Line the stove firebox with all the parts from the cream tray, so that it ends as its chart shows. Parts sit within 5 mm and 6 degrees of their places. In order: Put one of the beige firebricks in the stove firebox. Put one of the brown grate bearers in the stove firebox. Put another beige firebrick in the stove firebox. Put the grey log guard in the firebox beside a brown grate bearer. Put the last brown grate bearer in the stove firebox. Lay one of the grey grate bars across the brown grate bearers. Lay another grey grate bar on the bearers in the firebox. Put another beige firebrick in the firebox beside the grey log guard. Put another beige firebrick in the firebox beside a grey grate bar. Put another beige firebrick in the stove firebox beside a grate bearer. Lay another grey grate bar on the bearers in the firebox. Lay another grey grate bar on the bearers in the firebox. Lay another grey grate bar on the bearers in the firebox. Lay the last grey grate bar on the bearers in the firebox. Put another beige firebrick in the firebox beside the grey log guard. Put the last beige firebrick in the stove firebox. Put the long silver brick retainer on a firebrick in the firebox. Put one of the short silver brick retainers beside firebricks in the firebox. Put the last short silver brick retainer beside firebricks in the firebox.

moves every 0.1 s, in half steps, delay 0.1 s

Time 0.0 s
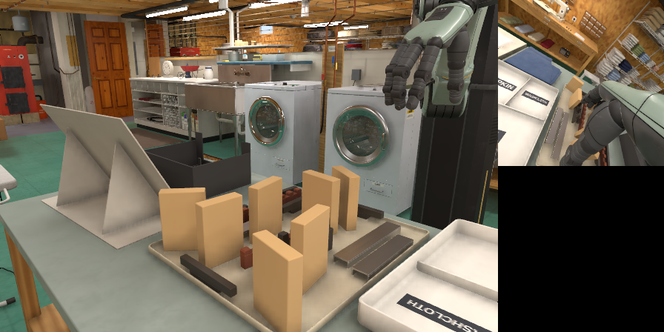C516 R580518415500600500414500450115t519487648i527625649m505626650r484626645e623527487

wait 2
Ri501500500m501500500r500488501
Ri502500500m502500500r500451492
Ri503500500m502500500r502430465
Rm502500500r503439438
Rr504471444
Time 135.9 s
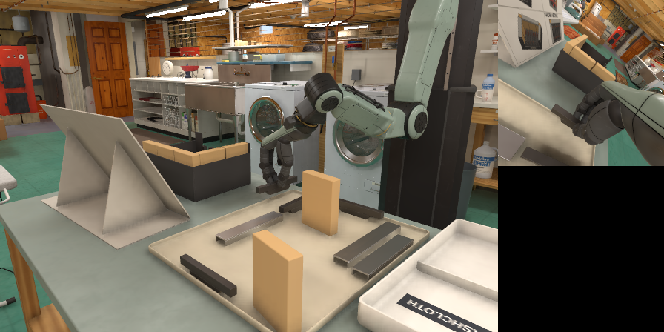C516 R515577477500600500436500577008t520544648i531570650m507571649r487550568e606543504

R500494500r500502499
R494474506
R484454516
R463440533
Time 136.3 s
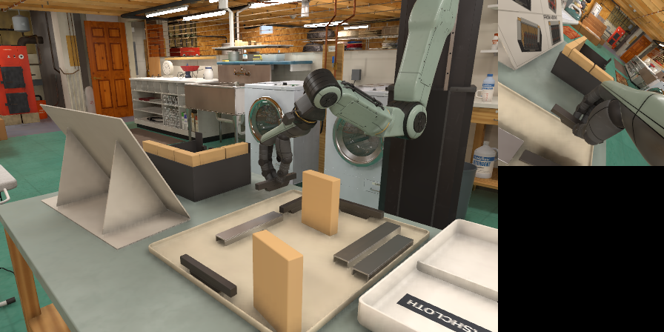C516 R514573478500600500436500577008t520544648i531570650m507571649r487552567e606543504

R443432551
R429428559502498500500
R425430563502496500500
R425434567
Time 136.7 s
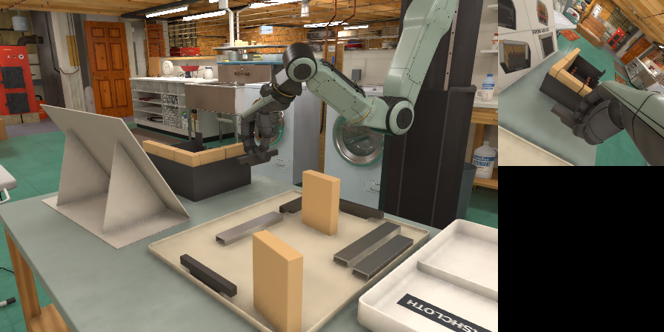C516 R501558489500600500435500576008t520544648i531570650m507571649r487552567e595540502

R425440571500498502500
R421456573
R417474573502496504500
R423500567
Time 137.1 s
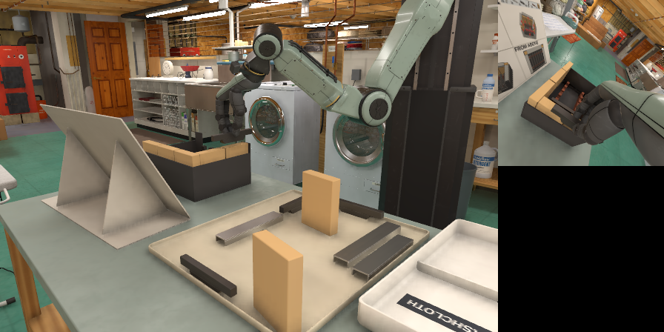C516 R483547505500600500433500575008t520544648i531570650m507571649r487552567e580534505

R431528557502498504500
R435558547502498504500
R439580539502498504500t504530487i496483493
R447588533500498504500
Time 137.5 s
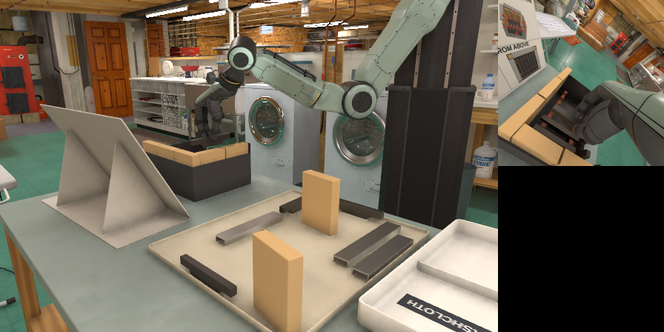C516 R467556517499600501432499573008t520544648i531570650m507571649r487552567e572530510

R459582529500498504500
R478566518
R492550508
R500528500
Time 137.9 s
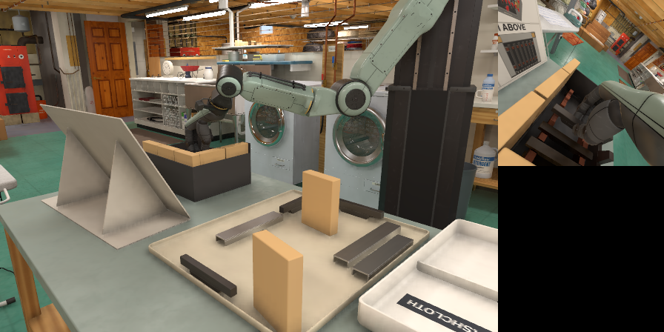C516 R459573523499600501431498572008t519544648i530571650m507571649r487552567e569528513

R502508498
hold
hold
R502504500500498500500
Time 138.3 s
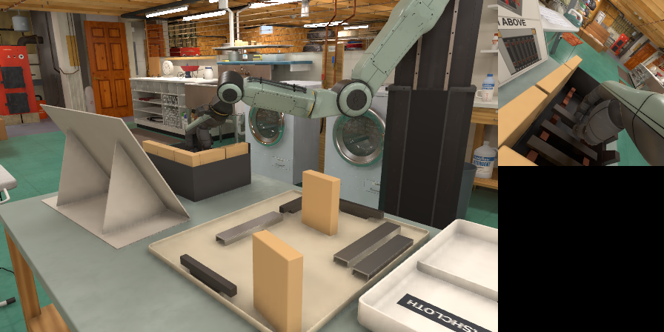C516 R459575523498600501431497572008t519544648i530571650m507571649r487552567e570528513

R500508500500496500500
R500510500
R500510500
R502508498
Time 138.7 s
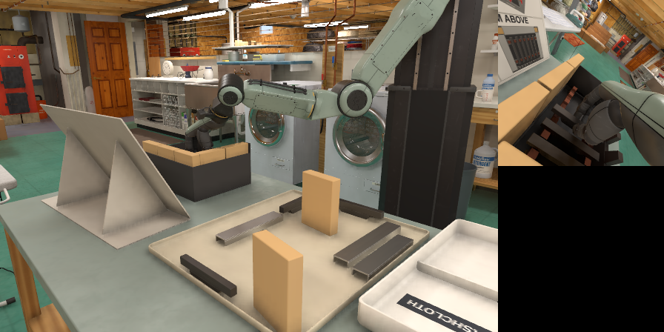C516 R459577523498600501430498571008t519544648i530571650m507571649r487552567e570529513

R504504498
R502506498
R500508500
R500506500
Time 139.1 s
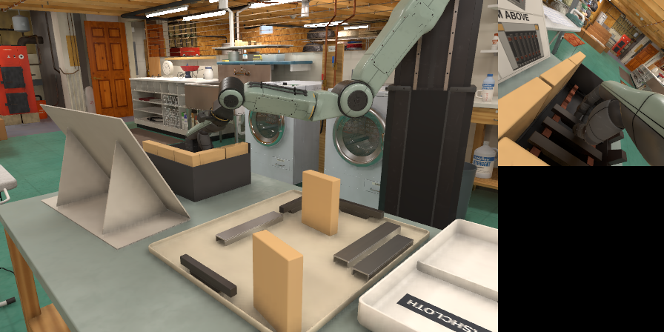C516 R459579523498600501430498571008t519544648i530571650m507571649r487552567e571529513

R502502500t503529488m500485493
hold
hold
Rt501515495i499491497m500492497
Rt499500500i499500500m499500500
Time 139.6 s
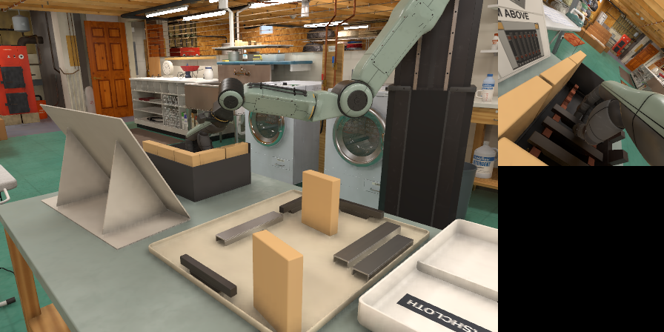C516 R459580523498600501430498571008t520544648i530571650m508571649r487552567e571529513

R502498498t500499500i500501500
R502498498m499501500
R502498498t500499500i500500499m500500499
R502496498t500498500i500500499m500500499
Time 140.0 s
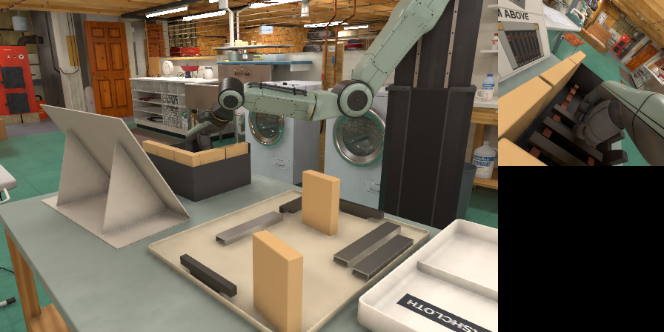C516 R459579523498600501430498571011t520543648i530573650m507573650r487552567e571529513

R502494498t500496500i500502500m500502499
R502488500t500495500i500502500
R502480500t500495500
R502470498i499500500m500499500
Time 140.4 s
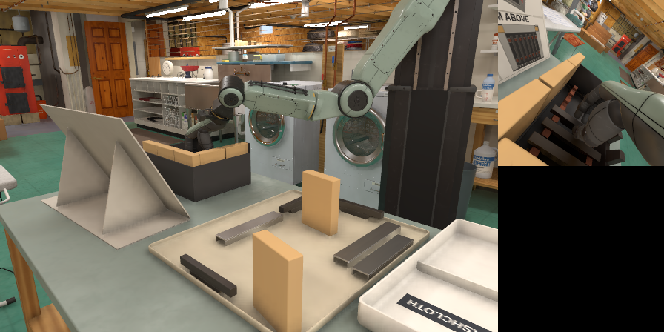C516 R459577523498600501430497571015t520541648i530575650m507575649r487552567e571529513

R510450492t500497500i500499500r500499502
R522428484t500499500m501499500r500498506
R541414471500500498500r500497508
R555410457500502496500t500501501i501500500r500498508
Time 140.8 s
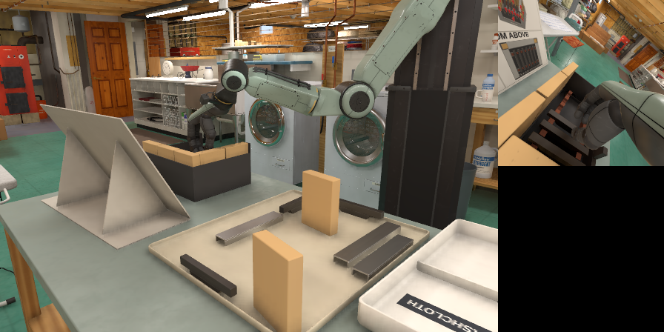C516 R463565520497600501430497571018t519537648i530575650m508574649r487550571e572530512

R567428443m500501501r500499506
R577454435500502496500r500500504
R585482427
R591500422498502496500
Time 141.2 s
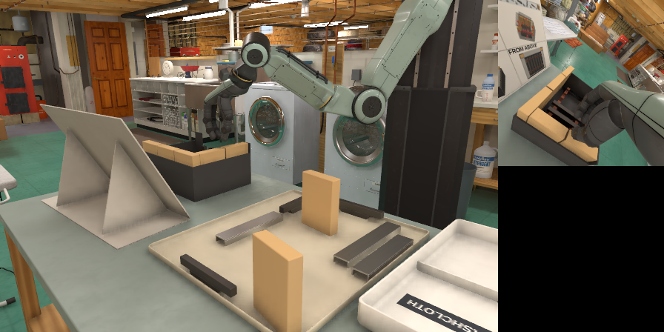C516 R479551507498600501431498572018t519538649i531575650m508575650r487549579e577533508

R595516420r500500501
R595528420500502496500
R593536422
R589542422500500496500
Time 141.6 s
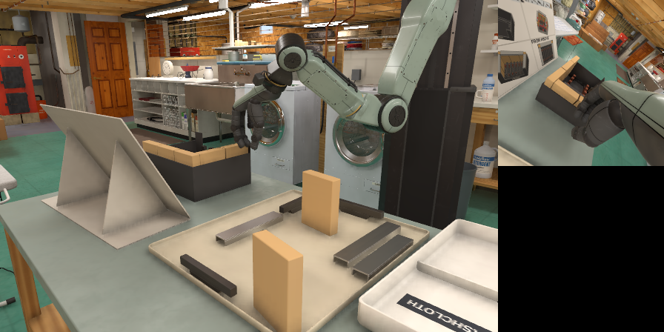C516 R500555490499600501432499573018t519538649i531575650m508575650r487549580e591539503

R587550422498498496500
R585556423498496498500
R579560427
R571562435500498498500
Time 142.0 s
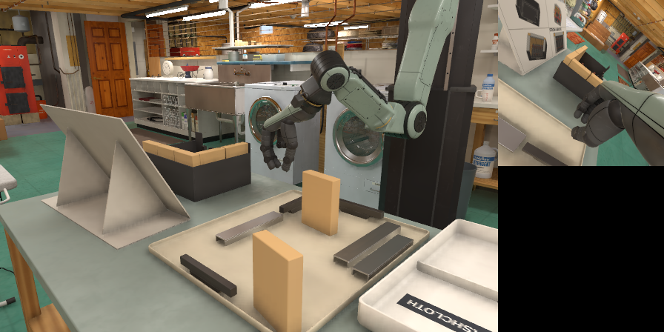C516 R519566473499600501430499572018t519538649i531575650m508575650r487549580e605543502

R549558457500498498500
R526548476498498500500
R510528490
hold
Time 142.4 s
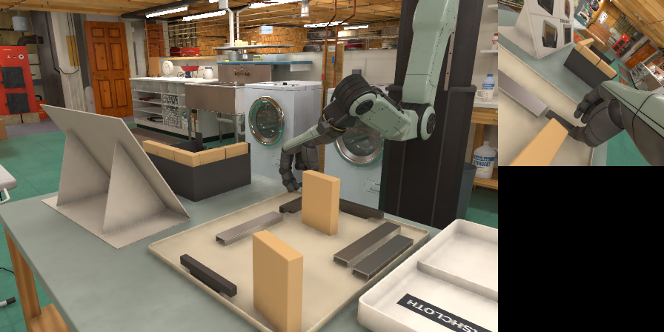C516 R528577465499600501429499571018t519538649i531575650m508575650r487549580e612544504

hold
hold
R500514496500500498500t500499500i500501500m500501500
R498526494t500496500i500504500m500504500
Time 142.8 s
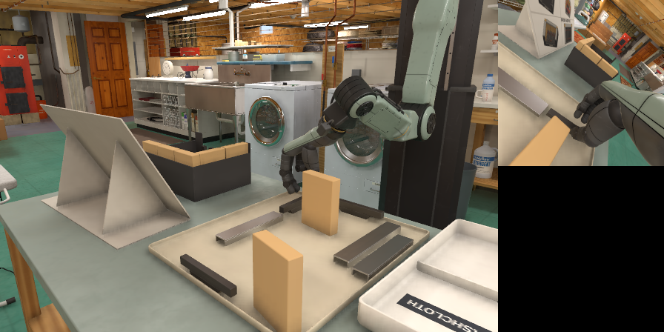C516 R528578465499600500429499571018t519538649i531575650m508575650r487549580e613545504

R496528496
R498526498
R500516500
hold
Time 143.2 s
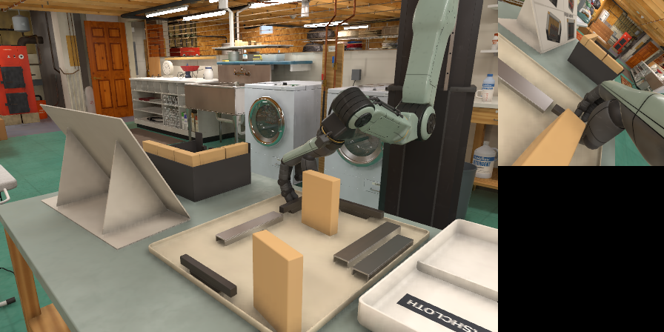C516 R528584464500600501430500571025t519534649i531578650m508579650r487549580e613545504

hold
Rt500504500i500498500m500497500
R502500502t500507500i500495500m500494500
Ri500495500
Rt500506500i500495500m500494500
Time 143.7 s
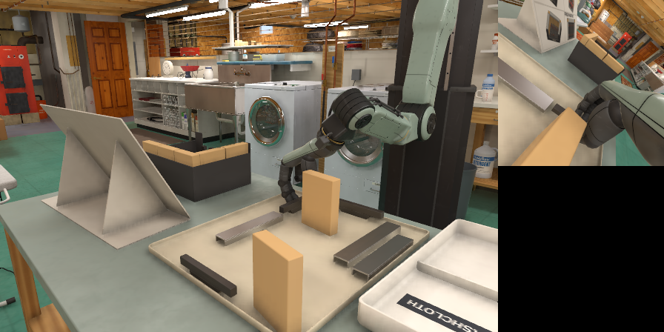C516 R528584464500600501429500571020t519537649i531577650m508576650r487549580e613545504

Rt500505500i500495500m500494500
Rt500505500i500495500m500499500
Rt501506498i500497499m500496498
Rt502518493i499492497m500491495r500500497
